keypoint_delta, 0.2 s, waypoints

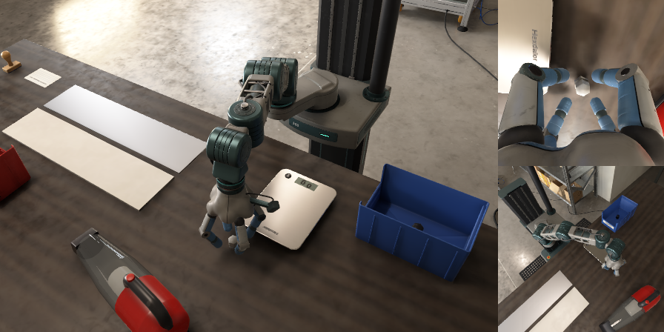R -91 844 602, -5 99 -11, -92 -9 -37, 56, tips 0 -38 157, 37 0 157, 0 37 157, -37 0 157. Camera 883, -5 71 70, 100 6 0

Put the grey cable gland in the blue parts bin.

R498508499498498497508501502t500502500i496500499m500496499r504500499
